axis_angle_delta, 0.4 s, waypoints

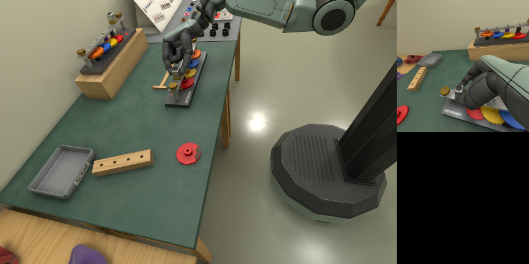R 694 122 924, 0 72 -69, 100 -2 -2, 9, tips 20 36 148, 22 74 150, 8 54 76, -13 51 67. Base. Camera 448 663 1310, 24 -58 -78, -97 -20 -15

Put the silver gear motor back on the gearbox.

position: 0.0 0.0 -0.4; gripper: 0.0; thumb: 0.3 2.1 -0.6; index: 0.3 -2.1 -0.8; middle: 0.0 -0.1 0.0; ring: 0.0 0.0 0.1
base: 0.0 0.0 0.0
